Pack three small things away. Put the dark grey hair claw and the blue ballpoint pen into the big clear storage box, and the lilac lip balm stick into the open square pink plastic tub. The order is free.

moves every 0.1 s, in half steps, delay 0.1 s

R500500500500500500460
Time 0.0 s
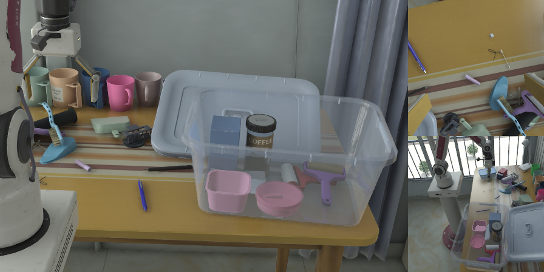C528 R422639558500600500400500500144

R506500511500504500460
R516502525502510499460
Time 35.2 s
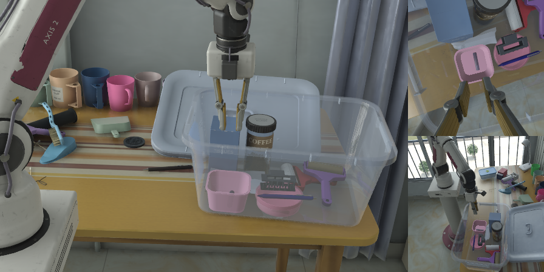C528 R522636536507600506599494487024

R499456498504500495500
R499478498
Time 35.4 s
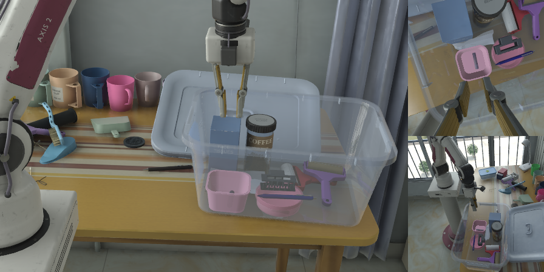C528 R522629535508599508599493487024

hold
R500498500
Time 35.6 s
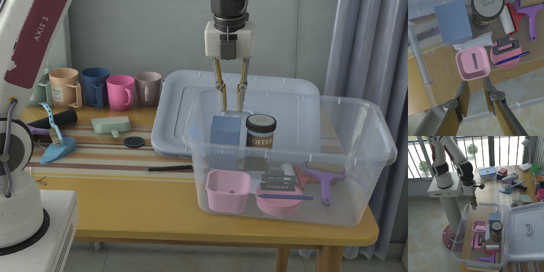C528 R522627535509599509599492487024

hold
hold
R487496489500500500540
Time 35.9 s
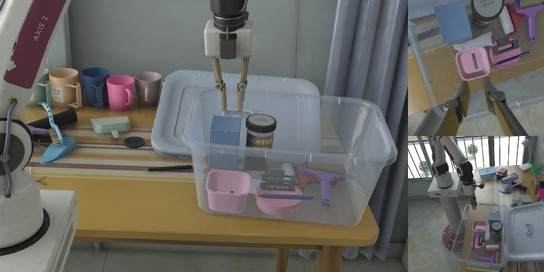C528 R522627535509599509599492486024

R471490475500500500540
R448480458500500500540
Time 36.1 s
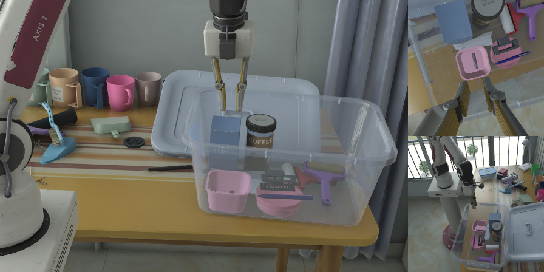C528 R521626535509599509599492487024

R435476447500500500540
R435476447498500501540
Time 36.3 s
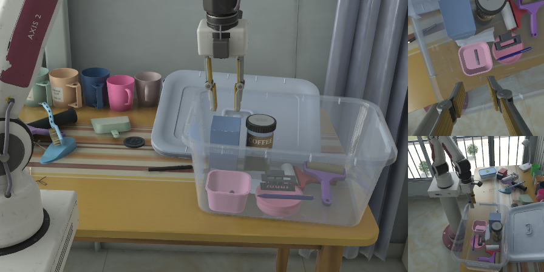C528 R517625531509599509599492486052

R446480454498500501537
R466488471
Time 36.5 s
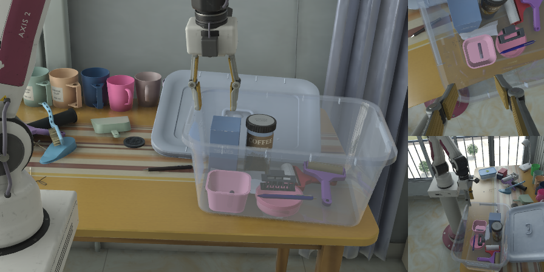C528 R511623527510599509599492486065

hold
hold
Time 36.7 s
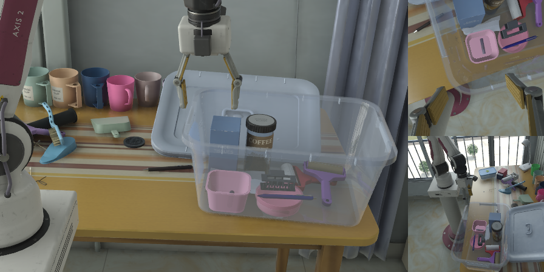C528 R509622524510599509599492486100

hold
hold
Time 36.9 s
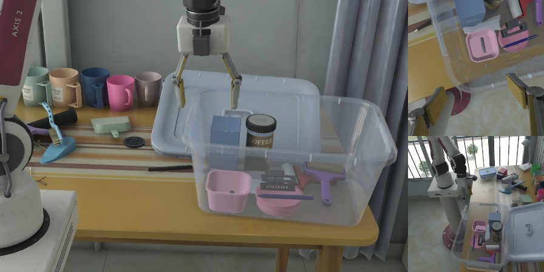C528 R508622524509599508599492487100

hold
hold
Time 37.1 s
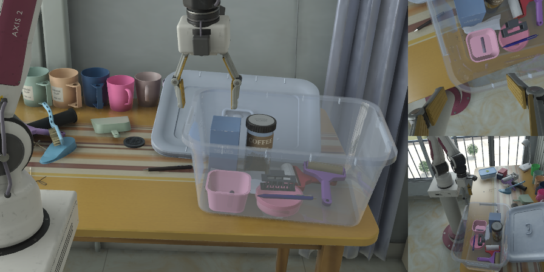C528 R508622524509599508599492487100

hold
hold
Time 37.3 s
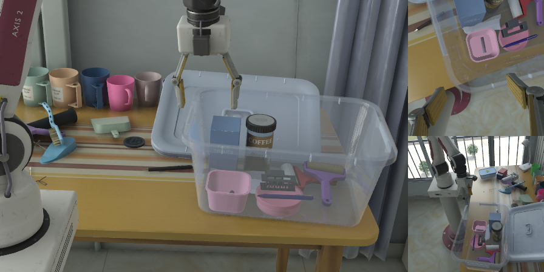C528 R508622524509599508599492487100

hold
hold
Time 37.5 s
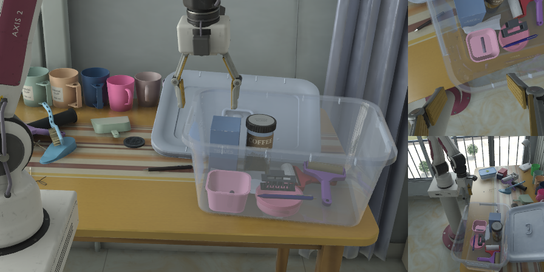C528 R508622524509599508599492487100

done
